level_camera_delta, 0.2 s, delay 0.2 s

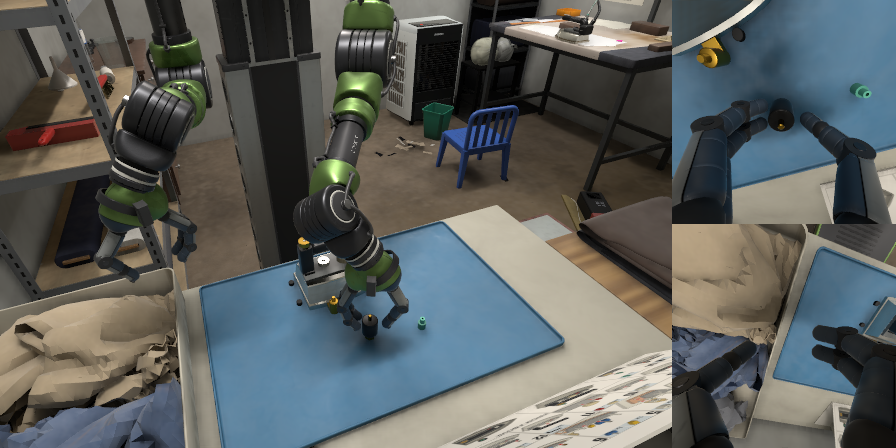R -301 423 482, 0 100 -1, 73 1 68, 58, tips 0 -38 136, 12 37 137, -12 37 137. L 40 568 484, 0 100 0, 99 0 -13, 35, tips 0 27 145, 12 -26 147, -12 -26 146. Base. Camera 1419, -2 59 81, 100 4 0

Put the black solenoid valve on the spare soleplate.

R500500500500500500501t500500500i500500500m500500500 L501505501500500500500t500500500i500500500m500500500 B500500500
